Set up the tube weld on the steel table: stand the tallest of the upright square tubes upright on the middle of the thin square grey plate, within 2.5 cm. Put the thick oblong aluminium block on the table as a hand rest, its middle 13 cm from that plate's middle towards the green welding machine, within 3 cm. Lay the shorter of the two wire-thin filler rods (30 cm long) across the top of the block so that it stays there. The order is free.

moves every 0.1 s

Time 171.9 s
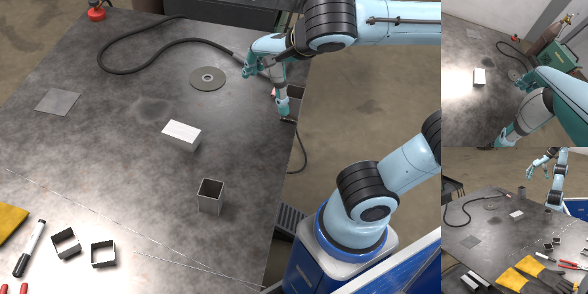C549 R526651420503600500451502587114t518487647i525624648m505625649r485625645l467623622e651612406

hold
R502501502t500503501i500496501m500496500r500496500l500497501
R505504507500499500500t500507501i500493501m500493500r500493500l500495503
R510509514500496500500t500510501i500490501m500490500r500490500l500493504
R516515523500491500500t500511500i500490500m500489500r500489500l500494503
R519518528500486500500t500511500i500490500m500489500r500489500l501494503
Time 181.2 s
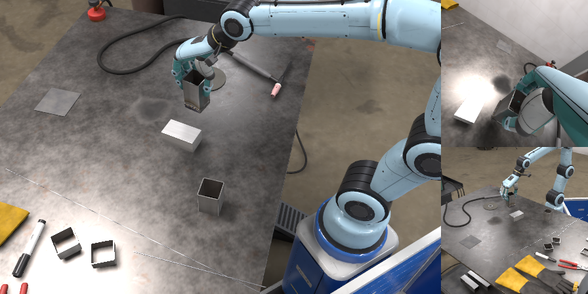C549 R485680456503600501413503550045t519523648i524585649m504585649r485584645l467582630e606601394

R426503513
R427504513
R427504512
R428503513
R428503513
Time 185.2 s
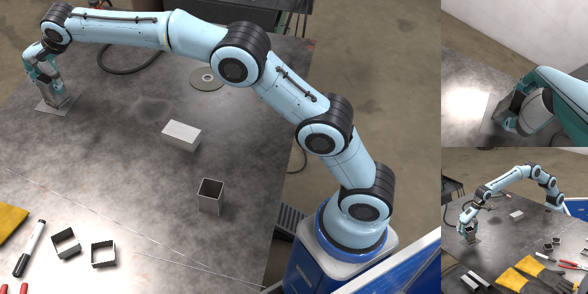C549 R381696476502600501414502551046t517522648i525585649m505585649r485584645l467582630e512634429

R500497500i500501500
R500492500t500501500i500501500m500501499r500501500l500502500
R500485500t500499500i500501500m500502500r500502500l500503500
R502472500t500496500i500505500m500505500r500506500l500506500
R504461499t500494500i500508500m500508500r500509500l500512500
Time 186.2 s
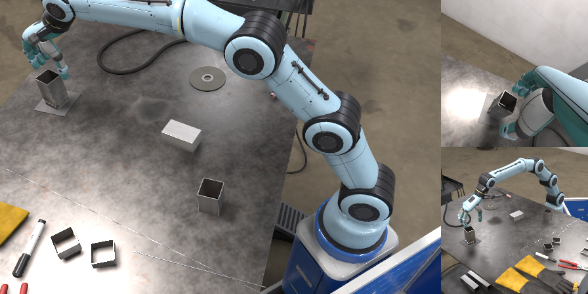C549 R390678472502600501414501551080t517507648i525605650m504605649r485605645l467605630e521625425

R565503476500498500500t500489500i500511500m500511500r500511500l500510497
R569507473500498499500t500489500i500511500m500511500r500511500l500510496
R570508472500498499500t500490499i500506500m500510499r500510500l499510495
R570509473500498499500i500505499
R571509474500498499500i500503500l499506497
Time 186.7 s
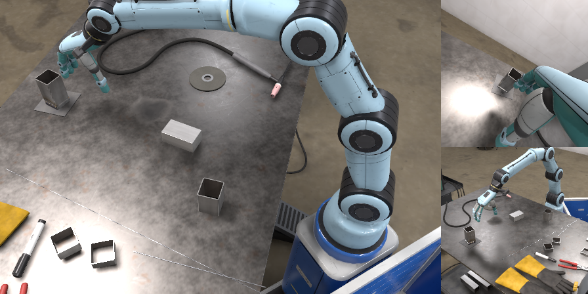C549 R415680462501600501413501549111t517491648i525619649m504621649r485621645l468616626e547610416

R572509475500498499500
R572509474499498499500
R572509474499497499500
R571509474
R570508473500498499500
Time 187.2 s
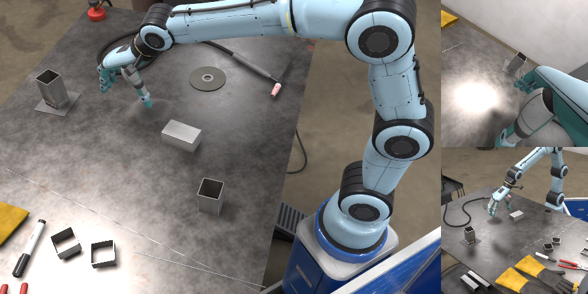C549 R443684452501600501411500546114t517490647i525622649m504622649r485622645l467619625e573602407

R570508472500498499500
R569510471500498499500
R566514473
R553521478
R538526485
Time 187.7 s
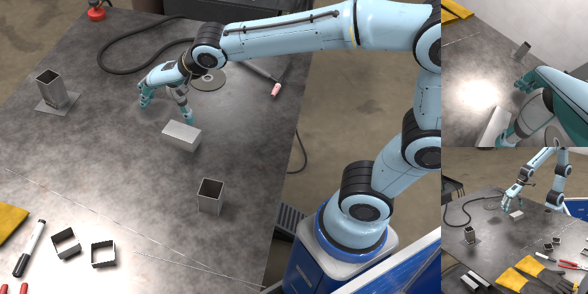C549 R469689441501600502410500544114t517490647i525622649m504622649r485622645l467619625e598601399

R522525492
R511521496
R505512499
hold
R500502500
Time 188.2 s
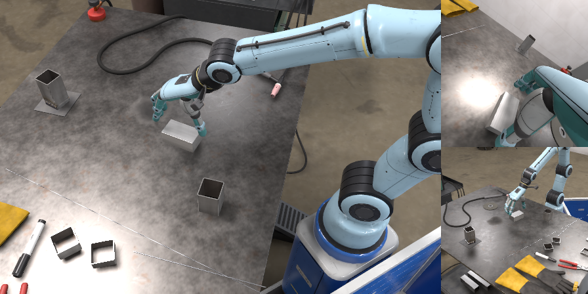C549 R475696439502600501410501544114t517490647i525622649m504622649r485622645l467619625e602602398

hold
hold
R500500500
R500501500
R500506501
R500513503500499500500
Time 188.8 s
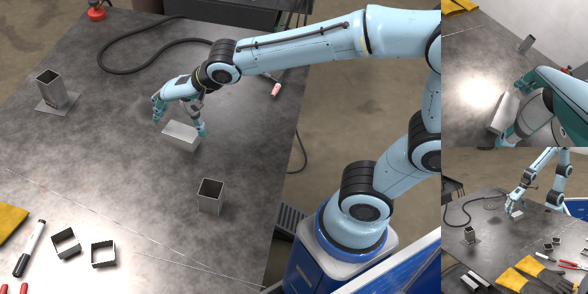C549 R475697439502600501410501544114t517490647i525622649m504622649r485622645l467619625e601602398

R500524504
R501531503
R501529502
R501522501
R500512500
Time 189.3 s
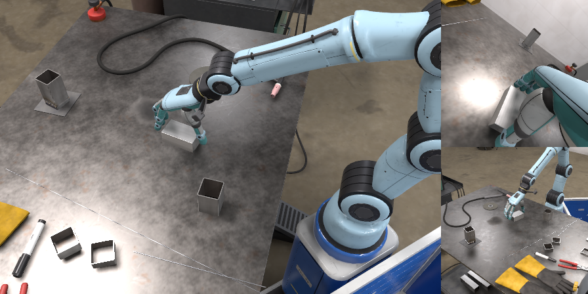C549 R475706440502600501410501543114t517490647i525622649m504622649r485622645l467619625e597602399

hold
hold
hold
hold
Rt501506501i500497500m500495501r500498500l500496502
Rt501508501i500495500m500494501r500496500l500495502
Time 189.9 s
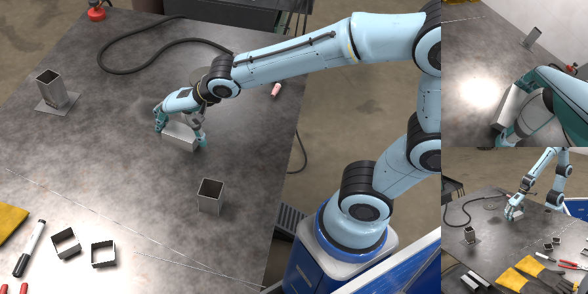C549 R475708440502600501410501543109t518493648i525619650m504619649r485621645l467617626e597603399

Rl500495502
Rt500504500i500496500m500495500r500496500l500496502
Rt500504500i500495500m500496500r500496500l499496502
Rt500499500m500496500r500496500l499495501
Ri500496500m500495500r500496500
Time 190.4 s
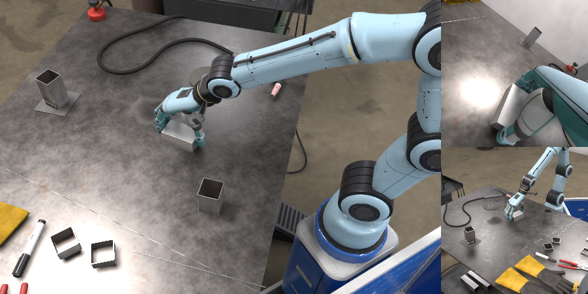C549 R475708440502600501410501543097t518497648i525612649m504612649r485614645l468604630e597603399

Ri500496500r500496500l500496500
Ri500496500m500495500r500496500l499500499
Ri500496500m500495500r500496500l499502498
Rt500499500i500496500m500495500r500496500
Ri500501500m500500499r500495500l499504498
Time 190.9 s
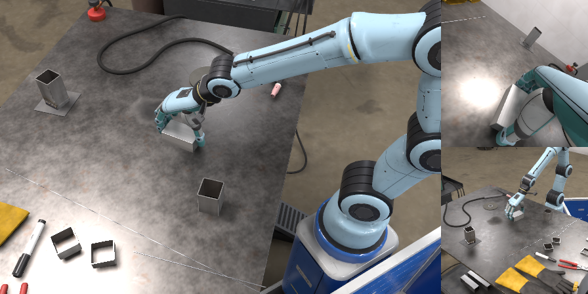C549 R475708440502600501410501543094t518495648i525607649m504607650r485608645l467601630e597603399

Rt500510501i500496500m500498499r500494500l500505499
Rt500526501i500489500m500495499
Rt501539500i499481500m500490500
Rt501537499i499481500m500489499r501495500
Rt501537498i499479499m501487499l500498500
Ri500478499m501486499
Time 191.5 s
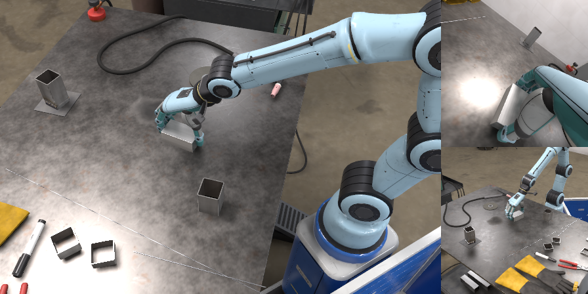C549 R475708440502600501410501543089t518501649i525607649m504608649r485603645l468605630e597603399

Rr501495499
Ri499478499
Rr500499500
Rr500504500
hold
R500497500r500502500
R500493500r501496500
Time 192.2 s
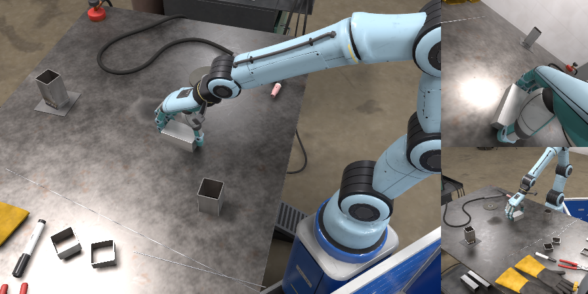C549 R475708440502600502410501544089t518501649i525607649m505608649r485602644l467604630e597603399

R499485501
R496474503
R489468509t502536498m500486498r500503500
R480466516
R468471525500501500500
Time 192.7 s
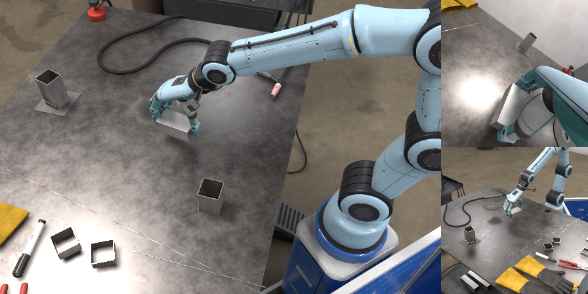C549 R471699443502600501410501544089t518501649i525607649m505607649r485601645l467604630e597602399

R457478534500503500500r501498500
R449486540500504500500r501496500
R444492543500505500500
R443496545500506500500r501500500
R442498547500507500500t501536498r500503500
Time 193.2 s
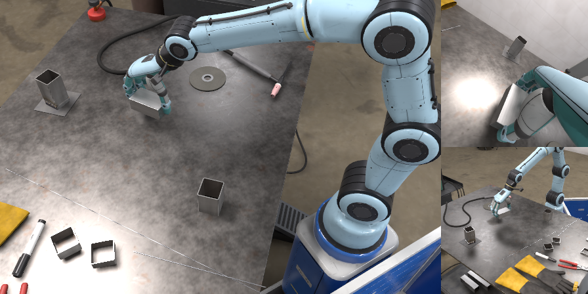C549 R454694457503600501412502548089t519501649i525607649m505607649r485599645l467604630e578602407

R443499549501507501500
R444500549501507501500r500501500
R444501548501506501500r501498500
R443501547501506501500
R442501547501506501500
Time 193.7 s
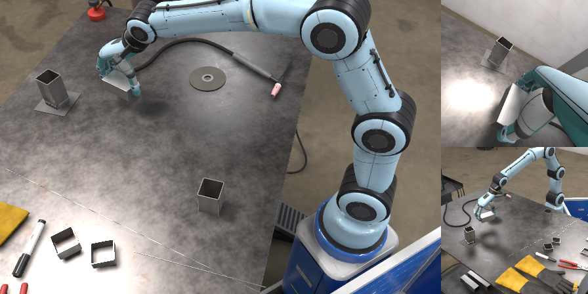C549 R429695478503600500417503556089t519501649i525607649m505607649r485600645l467604630e554609419

R441499546501507501500r501500500
R441499546501507501500
R441500545501507501500
R443502545501506501500
R446507544501505501500
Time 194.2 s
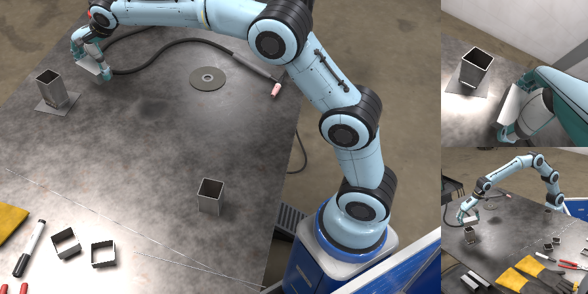C549 R407696496503600500423502563089t519501649i525607649m505607649r485601645l467604630e531621431

R453512540
R462518532500502501500
R475520522
R486519512
R495514505
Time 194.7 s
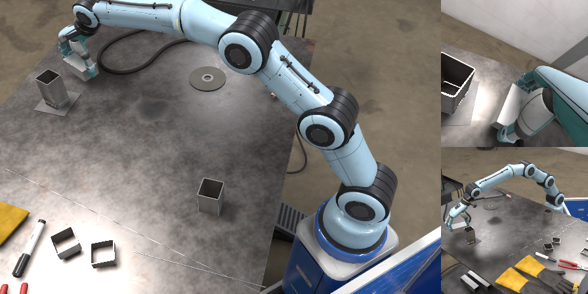C549 R395702506503600500424503565089t519501649i525607649m505607649r485601645l467604630e517635440

hold
hold
hold
hold
R500499500
R500501500
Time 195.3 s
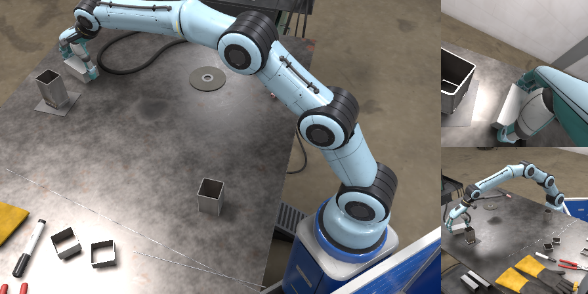C549 R395705507503600500424502565089t519501649i525607649m505607649r485601645l467604630e516636441

R500503500
R500505500
R500505500
R500505501
R501504501
